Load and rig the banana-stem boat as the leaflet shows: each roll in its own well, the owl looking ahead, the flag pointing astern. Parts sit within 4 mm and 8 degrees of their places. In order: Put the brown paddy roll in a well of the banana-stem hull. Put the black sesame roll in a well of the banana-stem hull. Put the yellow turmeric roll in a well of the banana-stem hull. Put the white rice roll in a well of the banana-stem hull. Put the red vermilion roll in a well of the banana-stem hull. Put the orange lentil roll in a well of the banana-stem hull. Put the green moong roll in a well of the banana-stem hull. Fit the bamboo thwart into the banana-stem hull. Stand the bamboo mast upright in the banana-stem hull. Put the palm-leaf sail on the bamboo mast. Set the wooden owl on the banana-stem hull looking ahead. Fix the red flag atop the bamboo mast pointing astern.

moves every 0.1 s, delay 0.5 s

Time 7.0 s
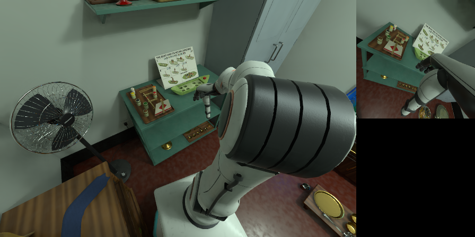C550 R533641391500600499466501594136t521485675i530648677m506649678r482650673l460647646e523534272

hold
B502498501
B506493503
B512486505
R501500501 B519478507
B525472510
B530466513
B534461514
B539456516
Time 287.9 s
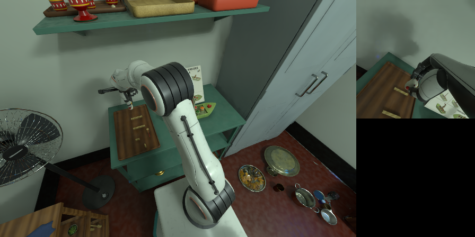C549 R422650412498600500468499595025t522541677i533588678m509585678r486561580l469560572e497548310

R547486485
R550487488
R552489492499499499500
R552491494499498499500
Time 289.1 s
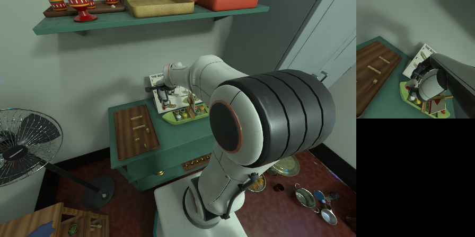C549 R487634395499600500465500593025t521541677i533588678m509585678r486561580l469560572e529532273

R552495500499498499500
R551496501499498499500
R548499506
R544502512500499499500
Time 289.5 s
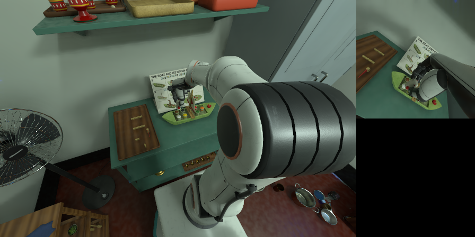C549 R507632395499600500462500593025t521541677i533588678m509585678r486561580l469560572e529532271

R540506519499498499500
R537508526499498499500
R534511531
R532512535501499499500
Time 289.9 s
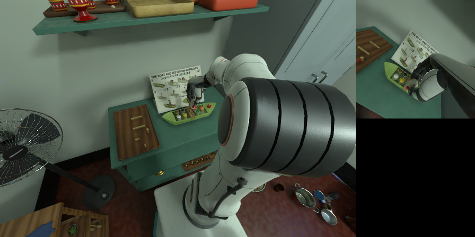C549 R529631395498600500460500592025t521541677i533588678m509585678r486561580l469560572e529532272

R529513537501498499500
R528513539
R526515537501499499500
R523515532501499499500
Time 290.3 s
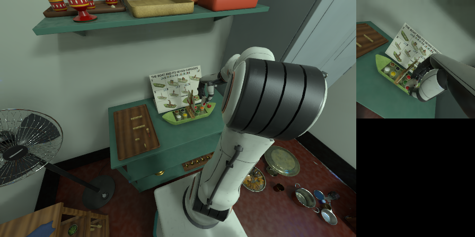C549 R547634407499600498457501590025t521541677i533588678m509585678r486561580l469560572e535534289

R519517529502499499500
R515520527502499500500
R508524520
R502526514
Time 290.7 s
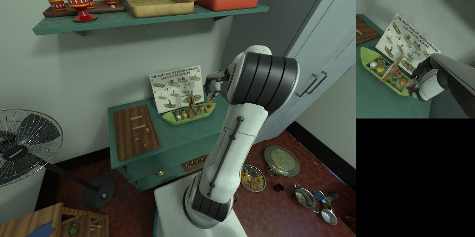C549 R558639421499600498455502589025t521541677i533588678m509585678r486561580l469560572e542539303

R498523508
R496519505
R496513503
R497510501
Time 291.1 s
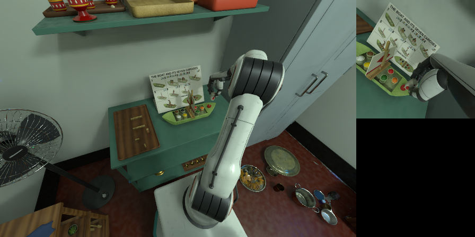C549 R566648433499600498453501588025t521541677i533588678m509585678r486561580l469560572e549548317

R498507500
R499507499
R499506498
R499504499
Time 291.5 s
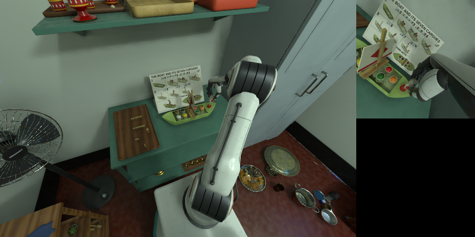C549 R566658437499600498453501588025t521541677i533588678m509585678r486561580l469560572e551553323

R499501499
R500500499
hold
hold
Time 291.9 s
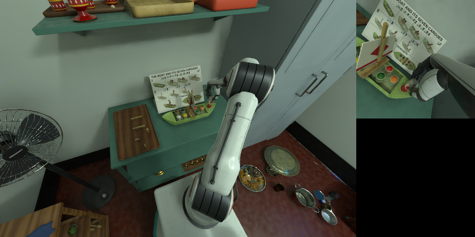C549 R565662437499600499454501589025t521541677i533588678m509585678r486561580l469560572e551554325

hold
hold
R498498498
hold
R498499498
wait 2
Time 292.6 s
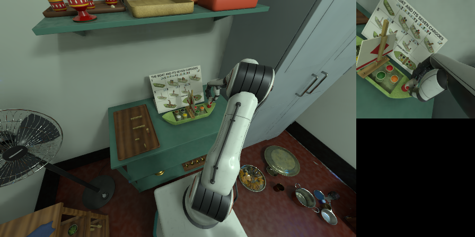C549 R565663438499600499454501589025t521541677i533588678m509585678r486561580l469560572e551554325

hold
R501499498501501500500
R501500498
R502501498502501501500
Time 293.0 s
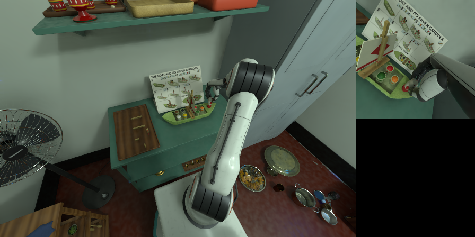C549 R565663437499600499454501589025t521541677i533588678m509585678r486561580l469560572e551554325

R502501499502501501500
R502502499502501501500
R500502499
hold
hold
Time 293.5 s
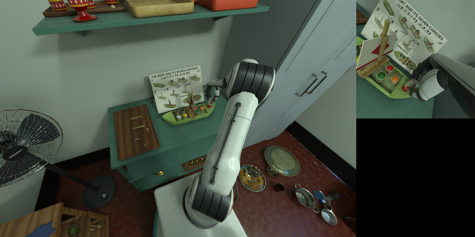C549 R565663437499600500454500589025t521541677i533588678m509585678r486561580l469560572e551554325

hold
R499499498
R498499498
R498499499
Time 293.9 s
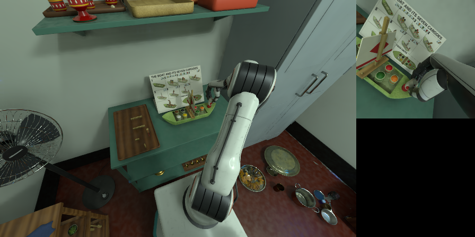C549 R566664437498600502456497590025t521541677i533588678m509585678r486561580l469560572e552554325

R499500499
hold
R500500499
R500500499
R500501499
hold
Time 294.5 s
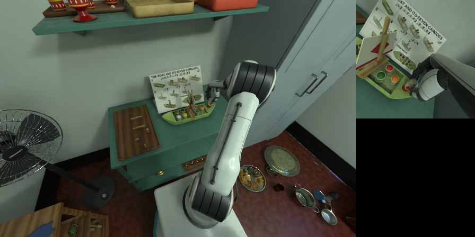C549 R565665437498600502455497589025t521541677i533588678m509585678r486561580l469560572e551554325

R500500499
hold
hold
hold
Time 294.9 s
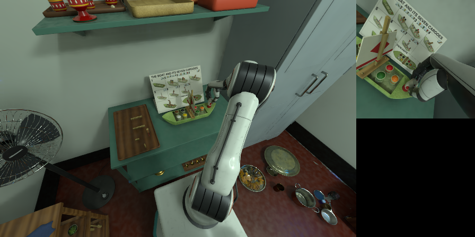C549 R565665437498600502455497589025t521541677i533588678m509585678r486561580l469560572e551554325

R499499498
hold
R499500499
hold
R500500499
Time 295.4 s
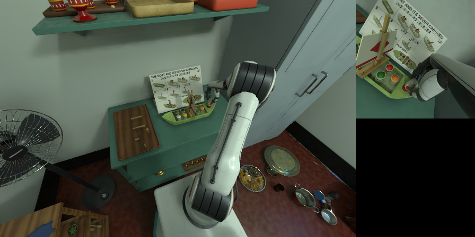C549 R565666437498600502455497589025t521541677i533588678m509585678r486561580l469560572e552554325

R500500499
R500501499
hold
hold
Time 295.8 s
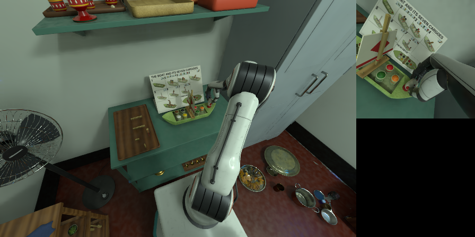C549 R565666437498600502455497589025t521541677i533588678m509585678r486561580l469560572e552554325

hold
R499500498500499499500
R499501498500498499500
R499502499501497500500
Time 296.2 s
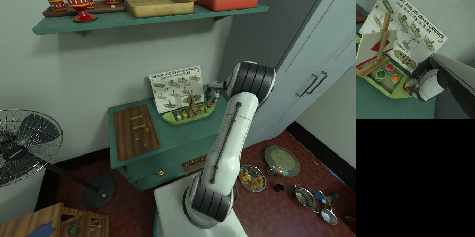C549 R565667437498600502455497589025t521541677i533588678m509585678r486561580l469560572e552555325

R500502499501497500500
R500501498
R499501498
hold
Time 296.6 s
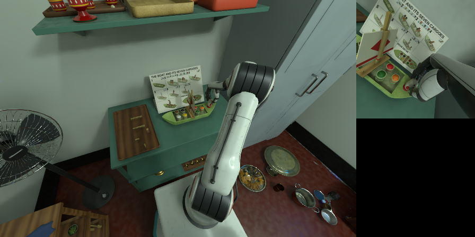C549 R565667437499600502455498589025t521541677i533588678m509585678r486561580l469560572e552555325

R499501498
hold
R499501498500499500500
hold
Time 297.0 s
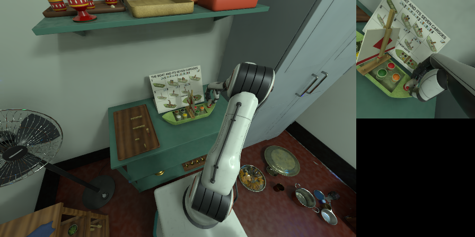C549 R565668437499600503452497588024t521541677i533588678m509585678r486561580l469560572e552555326

R499501498500500500500
hold
Rt499507499i500497499m500494498
Rt500502500i500499500m500498500
Rt500499500i500501500m500501500
Ri500502500
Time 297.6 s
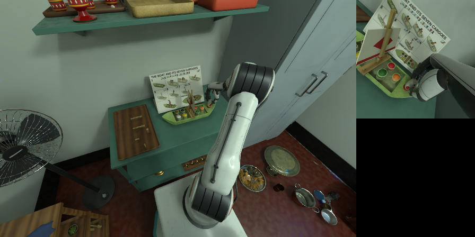C549 R565668437499600503451497587024t521541677i533588678m509585678r486561580l469560572e552555326

Rt500498500i500502500m500502500
Rt500498500i500503500m500502500
Rt500495500i500506500m500507500r500499502l500499502
Rt500491500i500511500m500516500r500500505l500500504
Rt500489500i500513500m500516500r500498505l500498505
Rt500494500i500509500r500495506l501497508
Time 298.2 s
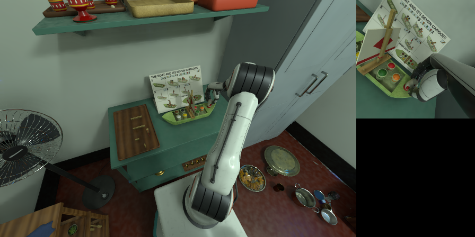C549 R565669437499600503452497587028t521539677i534589678m509586678r486561580l469560572e552555326

Rt500498500r500497506
Rr500498505l501498504
Rl501500502
Rr500500503l501500502
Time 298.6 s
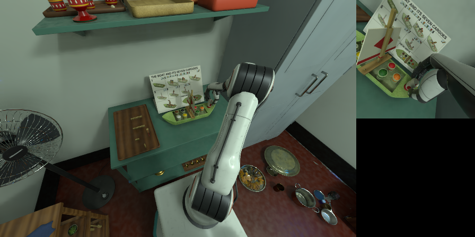C549 R565669437499600503451497587046t521532677i534598678m509599678r486560583l468559575e552555326

hold
Rr500501502
hold
hold
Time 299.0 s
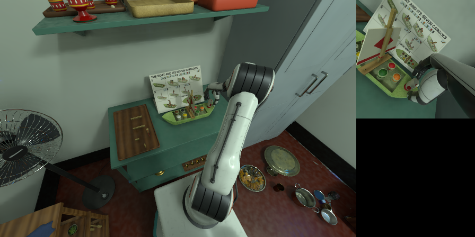C549 R565669437499600503451497587056t521528677i534605678m509605678r486556591l469555583e552555326

Rr500500501
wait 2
R500490499
R499480499
R499470498
R498466495
R496465489500499500500
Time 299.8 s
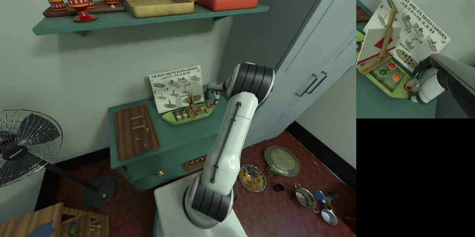C549 R565669437499600503451497587056t521528677i534605678m509605678r486557594l470556584e552555326

R493467481499497500500
R489473473499495500500
R487479466498494500500
R486482461498493500500
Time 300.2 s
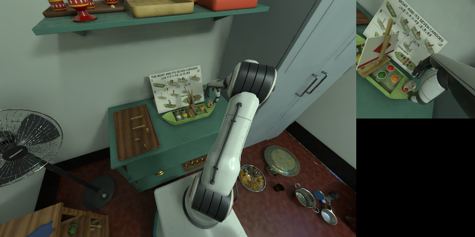C549 R565660437499600503451496587056t521528677i534605678m509605678r486557594l470556584e550552322

R485483458497493500500
R484484458497493500500
R482485460497493500500
R478487463497492500500
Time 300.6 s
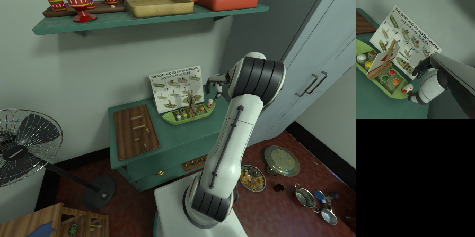C549 R562648430499600503448497585056t521528677i534605678m509605678r486557594l470556584e548546315

R472490466498490500500
R465495472498487500500
R459499477498484500500
R455502480498483501500
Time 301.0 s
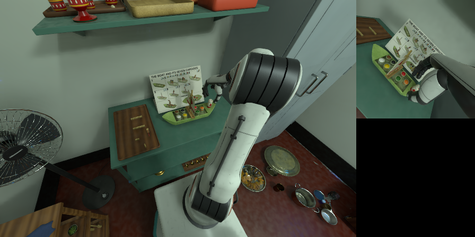C549 R555640411500600501439499579056t521528677i534605678m509605678r486557594l470556584e541537298

R453502482498483501500
R454502483499483501500
R454502484499483501500
R455503484499483501500
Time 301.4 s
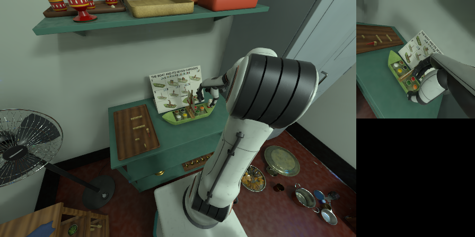C549 R545637399501600501429500570056t521528677i534605678m509605678r486557594l470556584e537534290

R455503485499483501500
R455506487499484502500
R456510490499484502500
R457514493500484501500
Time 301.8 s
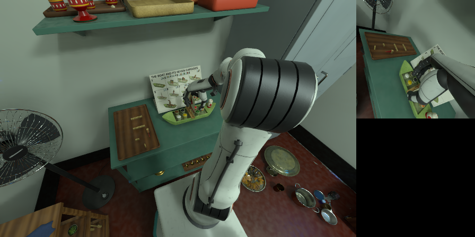C549 R523638390501600500412501548056t521528677i534605678m509605678r486557594l470556584e532533287

R457516496500485501500
R458519499500486502500
R459521501500486502500
R458523502500486501500
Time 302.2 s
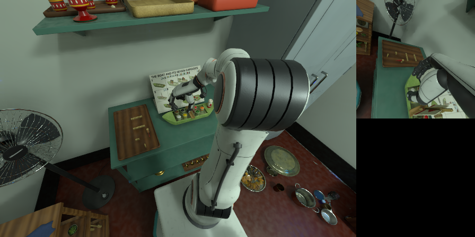C549 R504640384501600499403502525056t521528677i534605678m509605678r486557594l470556584e530534289

R457524501500485501500
R457523502500485502500
R458522503500486502500
R463521502501487501500
